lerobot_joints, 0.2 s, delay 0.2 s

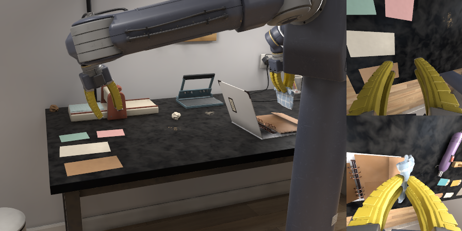R joints 94 60 -126 136 100 -99 131, 343 -364 894, -9 -25 -96, -33 -90 27, 2. L joints 65 60 -75 90 124 -96 38, 564 399 902, -9 -29 -95, -28 -91 30, 51. Camera -435 1034 1256, 70 -65 -30, -68 -73 0
{"right_j1.pos": 93.6, "right_j2.pos": 59.6, "right_j3.pos": -125.6, "right_j4.pos": 136.4, "right_j5.pos": 99.9, "right_j6.pos": -98.9, "right_j7.pos": 130.9, "right_grip.pos": 2, "left_j1.pos": 65.4, "left_j2.pos": 59.7, "left_j3.pos": -75.4, "left_j4.pos": 89.5, "left_j5.pos": 124.0, "left_j6.pos": -95.6, "left_j7.pos": 38.1, "left_grip.pos": 46}

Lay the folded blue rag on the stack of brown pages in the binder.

{"right_j1.pos": 89.1, "right_j2.pos": 62.5, "right_j3.pos": -126.3, "right_j4.pos": 142.1, "right_j5.pos": 98.0, "right_j6.pos": -106.4, "right_j7.pos": 138.7, "right_grip.pos": 2, "left_j1.pos": 65.4, "left_j2.pos": 59.6, "left_j3.pos": -75.4, "left_j4.pos": 89.5, "left_j5.pos": 124.0, "left_j6.pos": -95.7, "left_j7.pos": 38.2, "left_grip.pos": 45}
